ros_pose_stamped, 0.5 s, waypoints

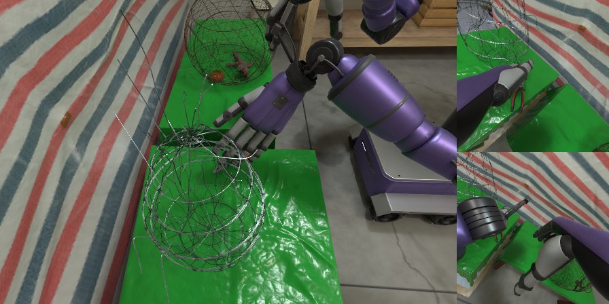R 762 36 353, 0 0 -100, 100 0 0, 168, tips 26 -18 216, 37 182 218, 7 183 219, -22 184 213, -49 181 180. L 966 157 166, 47 -58 -66, -43 -81 40, 52, tips 97 -182 130, 47 -251 169, 8 -268 179, -31 -253 171, -70 -215 149. Camera 926 836 762, 8 -64 -77, -100 -7 -5
right_pose: {position: {x: 0.7624, y: 0.0360, z: 0.3526}, orientation: {x: -0.707, y: -0.707, z: 0.000, w: 0.001}}
right_gripper: {position: 0.1680}
right_thumb: {thumb_x: 0.0261, thumb_y: -0.0185, thumb_z: 0.2162}
right_index: {index_x: 0.0369, index_y: 0.1823, index_z: 0.2183}
right_middle: {middle_x: 0.0069, middle_y: 0.1831, middle_z: 0.2193}
right_ring: {ring_x: -0.0219, ring_y: 0.1838, ring_z: 0.2128}
right_little: {little_x: -0.0491, little_y: 0.1807, little_z: 0.1800}
left_pose: {position: {x: 0.9661, y: 0.1567, z: 0.1659}, orientation: {x: 0.900, y: -0.146, z: 0.307, w: 0.273}}
left_gripper: {position: 0.0517}
left_thumb: {thumb_x: 0.0968, thumb_y: -0.1816, thumb_z: 0.1299}
left_index: {index_x: 0.0468, index_y: -0.2507, index_z: 0.1692}
left_middle: {middle_x: 0.0076, middle_y: -0.2684, middle_z: 0.1786}
left_ring: {ring_x: -0.0307, ring_y: -0.2534, ring_z: 0.1705}
left_little: {little_x: -0.0701, little_y: -0.2145, little_z: 0.1491}

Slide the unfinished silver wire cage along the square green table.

right_pose: {position: {x: 0.7625, y: 0.0360, z: 0.3526}, orientation: {x: -0.707, y: -0.707, z: 0.000, w: 0.001}}
left_pose: {position: {x: 1.0065, y: 0.1651, z: 0.1375}, orientation: {x: 0.904, y: -0.140, z: 0.302, w: 0.269}}
left_gripper: {position: 0.0516}
left_thumb: {thumb_x: 0.0967, thumb_y: -0.1815, thumb_z: 0.1299}
left_index: {index_x: 0.0469, index_y: -0.2508, index_z: 0.1695}
left_middle: {middle_x: 0.0075, middle_y: -0.2688, middle_z: 0.1784}
left_ring: {ring_x: -0.0305, ring_y: -0.2530, ring_z: 0.1707}
left_little: {little_x: -0.0700, little_y: -0.2147, little_z: 0.1489}
